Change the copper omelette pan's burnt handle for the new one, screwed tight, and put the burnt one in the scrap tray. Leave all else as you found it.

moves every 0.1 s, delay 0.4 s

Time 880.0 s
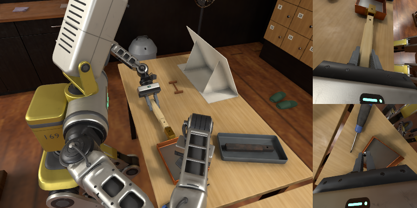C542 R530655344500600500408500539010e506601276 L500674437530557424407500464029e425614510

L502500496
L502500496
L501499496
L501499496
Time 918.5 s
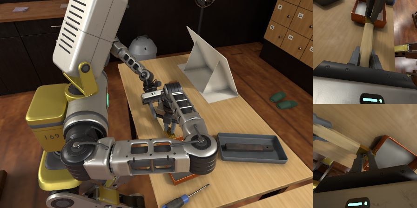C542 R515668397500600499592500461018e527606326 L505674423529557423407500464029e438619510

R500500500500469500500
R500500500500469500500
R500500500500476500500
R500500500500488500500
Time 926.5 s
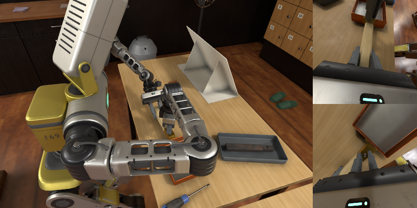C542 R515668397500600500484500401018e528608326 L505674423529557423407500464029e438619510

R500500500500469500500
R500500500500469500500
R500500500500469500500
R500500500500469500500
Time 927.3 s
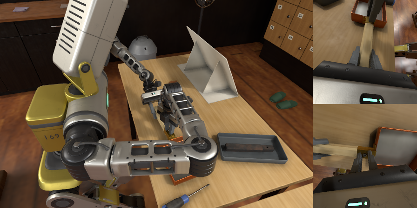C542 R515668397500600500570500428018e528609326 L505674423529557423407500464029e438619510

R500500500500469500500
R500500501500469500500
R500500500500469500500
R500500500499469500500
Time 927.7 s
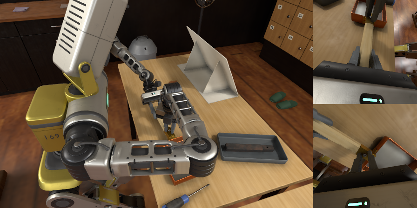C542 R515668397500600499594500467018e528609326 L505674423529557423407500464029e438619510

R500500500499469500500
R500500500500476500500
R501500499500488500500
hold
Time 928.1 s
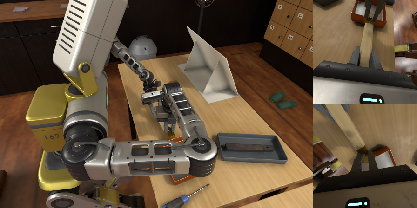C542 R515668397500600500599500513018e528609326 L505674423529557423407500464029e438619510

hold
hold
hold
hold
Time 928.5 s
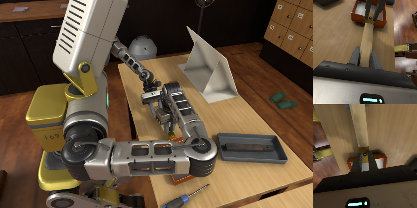C542 R515668397501600499589500545018e528609326 L505674423529557423407500464029e438619510

hold
R499500500500500500494
hold
R500500500500500500496
hold
R500500500500500500497
hold
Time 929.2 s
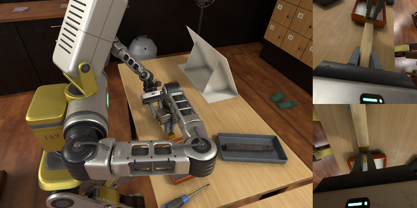C542 R515668397501600499589500545012e528609326 L505674423529557423407500464029e438619510

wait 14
R500500500500509500500
R500500500500525500500
R500500500500536500500
R500500500501540500500
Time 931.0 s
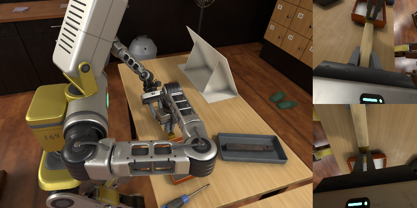C542 R515668397501600499589500545010e528609326 L505674423529557423407500464029e438619510

R500500500501540500500
R500500500500540500500
R500500500500540500500
R500500500500540500500
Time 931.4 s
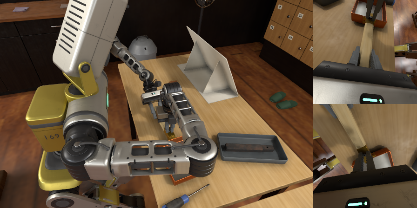C542 R515668397500600499600500508010e528610327 L505674423529557423407500464029e438619510

R500500500500540500500
R500500500500540500500
R500500500500540500500
R500500500500540500500
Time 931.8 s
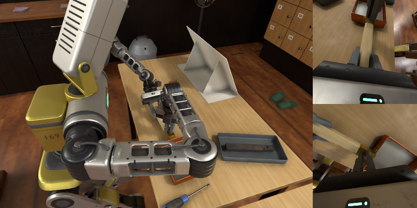C542 R515668397500600500587500450010e528610326 L505674423529557423407500464029e438619510

R500500500500540500500
R500500500500540500500
R500500500500540500500
R500500500500540500500
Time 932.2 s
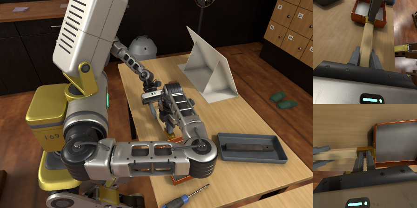C542 R515668397499600500543500410010e528610326 L505674423529557423407500464029e438619510

R500500500500540500500
R500500500500540500500
R500500500500485500500
hold
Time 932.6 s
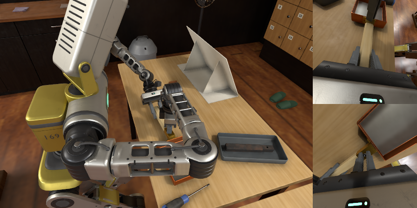C542 R515668397500600500485500401010e528610326 L505674423529557423407500464029e438619510

hold
hold
hold
R500500500500500500508
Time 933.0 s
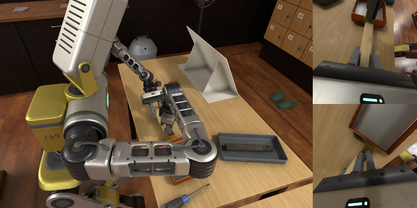C542 R515668397500600500474500404010e528610326 L505674423529557423407500464029e438619510

hold
hold
hold
hold
hold
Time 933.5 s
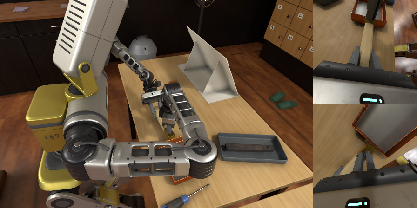C542 R515668397500600500476500403014e528610326 L505674423529557423407500464029e438619510

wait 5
R500500500500493500500
R500500500500481500500
R500500500500472500500
R500500500500469500500
R500500500500469500500
R500500500500469500500
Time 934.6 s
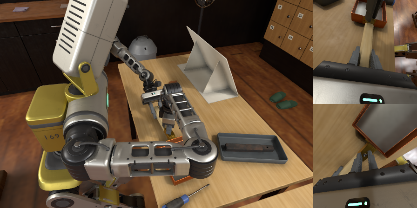C542 R515668397500600500480500402018e528610326 L505674423529557423407500464029e438619510

R500500500500476500500
R500500500500488500500
hold
hold
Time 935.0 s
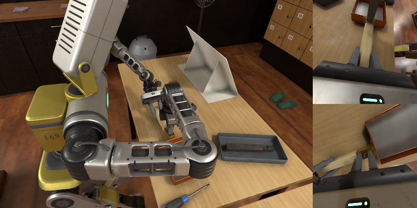C542 R515668397500600500524500403018e528610326 L505674423529557423407500464029e438619510

hold
hold
hold
hold
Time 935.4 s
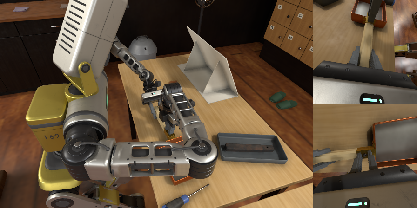C542 R515668397500600500545500411018e528611326 L505674423529557423407500464029e438619510

R500500500500500500482
hold
hold
hold
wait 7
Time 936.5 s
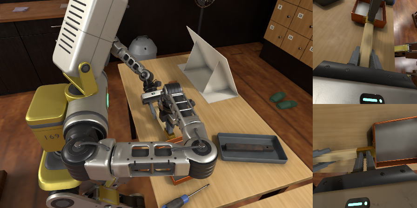C542 R515668397500600500545500411010e528611326 L505674423529557423407500464029e438619510

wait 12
R500500500500503500500
R500500500500507500500
R500500500500510500500
R500500500500511500500
R500500500500511500500
R500500500500511500500
R500500500500510500500
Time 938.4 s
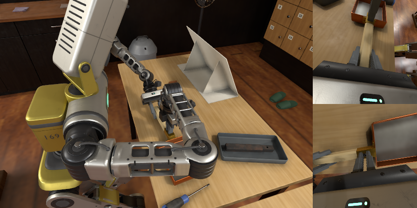C542 R515668397500600500538500408010e528611326 L505674423529557423407500464029e438619510

R500500500500510500500
R500500500500511500500
R500500500500511500500
R500500500500511500500
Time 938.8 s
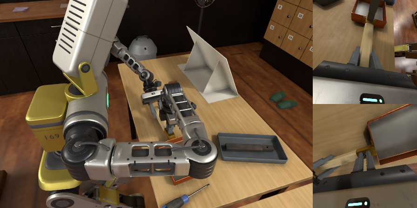C542 R515668397500600500523500403010e528611326 L505674423529557423407500464029e438619510

R500500500500511500500
R500500500500511500500
R500500500500510500500
R500500500500511500500
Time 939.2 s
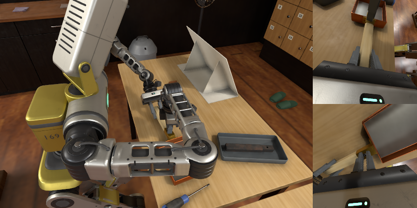C542 R515668397500600500507500400010e528611326 L505674423529557423407500464029e438619510

R500500500500511500500
R500500500500511500500
R500500500500511500500
R500500500500511500500
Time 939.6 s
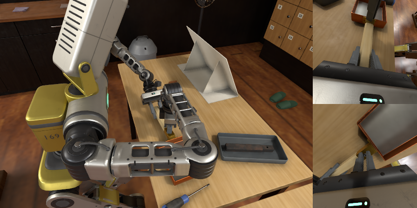C542 R515668397500600500493500400010e528611326 L505674423529557423407500464029e438619510

R500500500500510500500
R500500500500510500500
R500500500500511500500
R500500500500511500500
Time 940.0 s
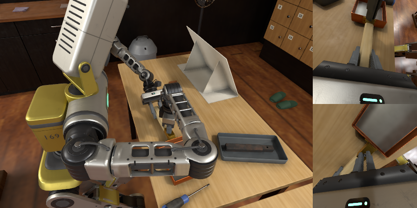C542 R515668397500600500474500403010e528611326 L505674423529557423407500464029e438619510

R500500500500511500500
R500500500500508500500
R500500500500504500500
hold
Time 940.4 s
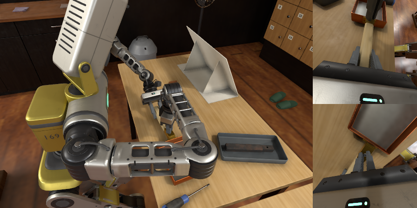C542 R515668397500600500459500409010e528611326 L505674423529557423407500464029e438619510

hold
R500500500500506500500
R500500500500516500500
R500500500500524500500
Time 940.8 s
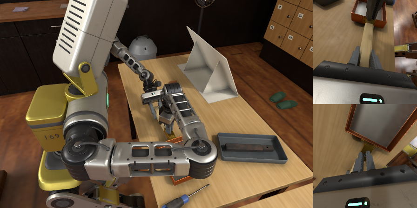C542 R515668397500600500451500413010e528611326 L505674423529557423407500464029e438619510

R500500500500526500500
R500500500500526500500
R500500500500526500500
R500500500500520500500
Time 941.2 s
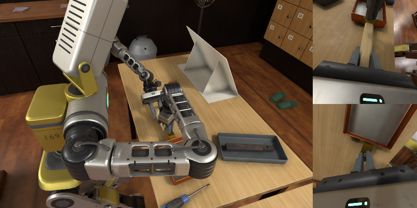C542 R515668397500600500438500422010e528611326 L505674423529557423407500464029e438619510

R500500500500510500500
hold
hold
R500500500500500500515
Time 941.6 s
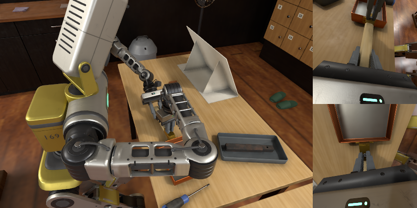C542 R515668397500600500413500451010e528611326 L505674423529557423407500464029e438619510

R500500500500500500508
hold
hold
hold
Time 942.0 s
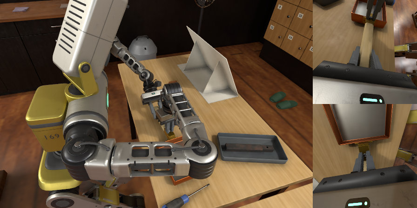C542 R515668397500600500411500455010e528611326 L505674423529557423407500464029e438619510

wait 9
R500500500500493500500
R500500500500481500500
R500500500500472500500
R500500500500469500500
R500500500500469500500
